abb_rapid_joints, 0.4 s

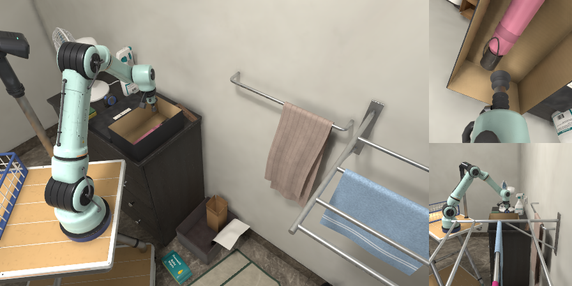R joints -68 32 6 104 -9 42 -9, 499 444 163, 6 2 -100, -100 2 -6, 40. Camera 673 -676 1068, 7 69 -72, 99 -10 -1
MoveAbsJ [-68.4,31.7,5.8,104.0,-9.2,42.3,-9.0], vmax, fine, tool0;
g_MoveTo 40.0;

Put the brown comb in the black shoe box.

MoveAbsJ [-61.2,43.6,12.1,81.9,-15.6,50.9,-33.7], vmax, fine, tool0;
